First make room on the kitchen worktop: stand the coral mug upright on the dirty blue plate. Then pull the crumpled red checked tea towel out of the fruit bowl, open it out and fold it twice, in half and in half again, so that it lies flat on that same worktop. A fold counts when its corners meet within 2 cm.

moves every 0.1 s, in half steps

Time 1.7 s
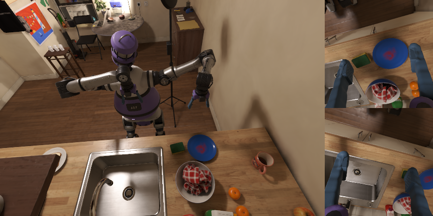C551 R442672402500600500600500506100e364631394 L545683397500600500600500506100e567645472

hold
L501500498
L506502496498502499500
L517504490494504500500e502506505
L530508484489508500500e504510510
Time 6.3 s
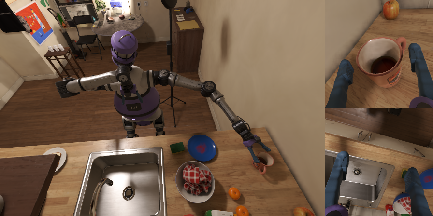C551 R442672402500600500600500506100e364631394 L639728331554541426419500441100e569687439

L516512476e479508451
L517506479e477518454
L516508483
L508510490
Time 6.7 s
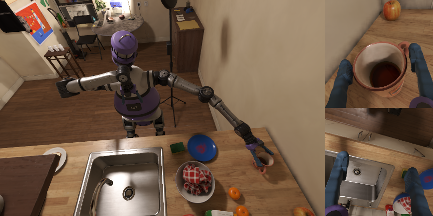C551 R442672402500600500600500506100e364631394 L642730327554541426420500441100e564691430

hold
hold
hold
L501500498500500500460
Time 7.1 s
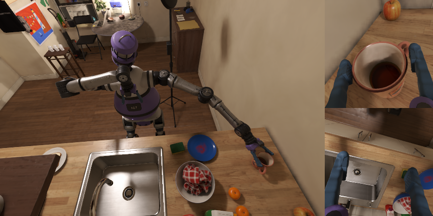C551 R442672402500600500600500506100e364631395 L642730327554541427420500441100e564691429

L501500498500500500460
L500500500500500500460
L500502500500500500460
L500502500500500500490
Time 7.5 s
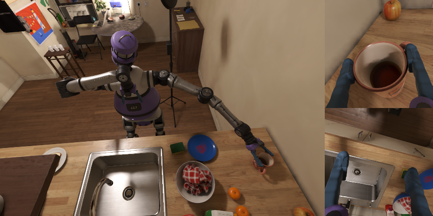C551 R442672402500600500600500506100e364631394 L642730327554541427420500440089e563691428

L500502500500500500490
L500502500500500500490
hold
hold
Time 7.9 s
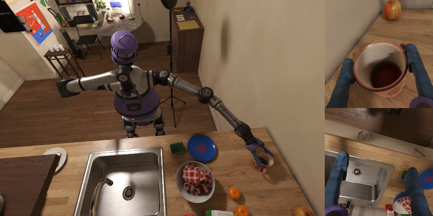C551 R442672402500600500600500506100e364631394 L642730327555541427420500440089e563691428

hold
hold
L500480500
L498458499
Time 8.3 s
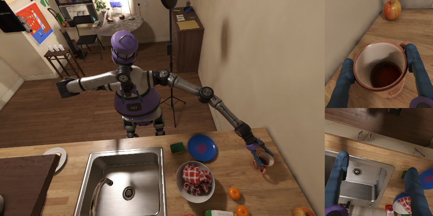C551 R443672401500600500600500506100e364631394 L642728326554541427420501440089e564691429

L487440506
L467442513
L449464518
L438486520
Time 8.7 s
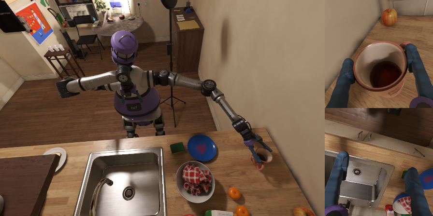C551 R442672402500600500600500506100e364631394 L634720329555541427420501440089e569684439

L429494521
L421496524
L418494527
L418496527
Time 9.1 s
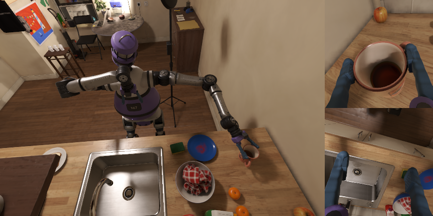C551 R443672402500600500600500506100e364631394 L617719335555541427420501440089e573683452

L416496527
L416498527
L417496525
L419496525
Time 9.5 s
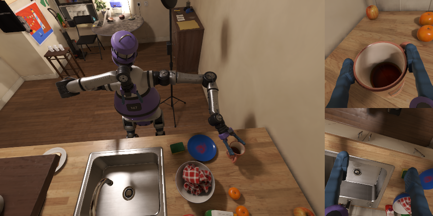C551 R443672402500600500600500506100e364631394 L599719341555541427420500440089e574683459

L418498527
L418498527
L417496525
L417496525
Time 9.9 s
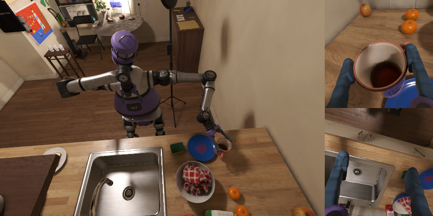C551 R443672402500600500600500506100e364631394 L581719347555541427420500440089e574682463

L418498527
L418498527
L418498527
L419500525
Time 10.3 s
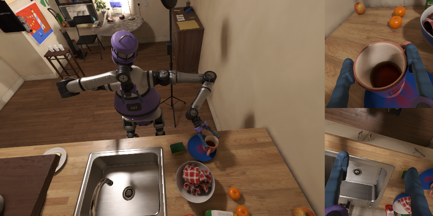C551 R443672402500600500600500506100e364631394 L564719353555541427420500440089e574683462

L434510519
L458526513
L480536507500502500500e499502487
L491538501
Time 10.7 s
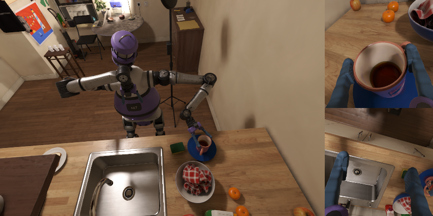C551 R443672402500600500600500506100e364631394 L556725355554541426419500441089e574684458

L498524499
L499512502
hold
hold
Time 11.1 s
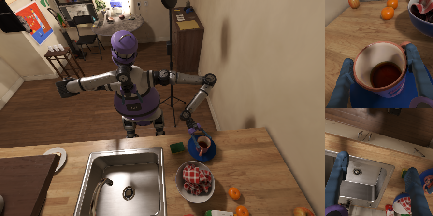C551 R443672402500600500600500506100e364631394 L556728355554541426419500441089e574685457

hold
hold
hold
hold
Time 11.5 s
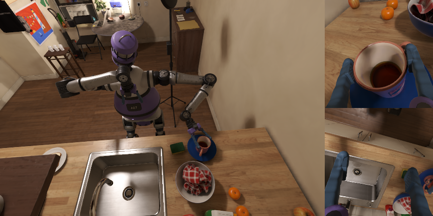C551 R443672402500600500600500506100e364631394 L556728355554541426419500441089e574685457

hold
L497500501
L497506501
L500510500
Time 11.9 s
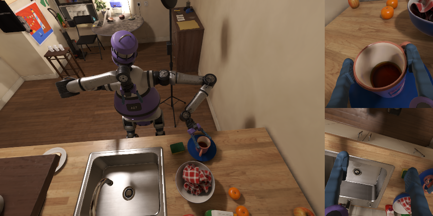C551 R442672402500600500600500506100e364631394 L556729355554541426419500441089e574685457

L500510500
L499498502
hold
L500498500
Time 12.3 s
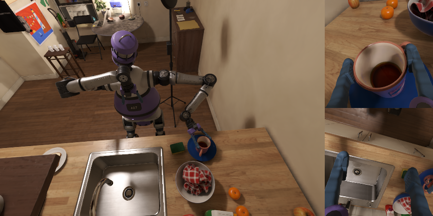C551 R443672402500600500600500506100e364631394 L556729355554541426419500441089e574685457

hold
hold
hold
L500500500500500500511
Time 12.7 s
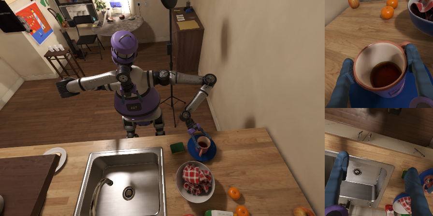C551 R442672402500600500600500506100e364631394 L556729355554541426419500441089e574685457

hold
hold
hold
hold
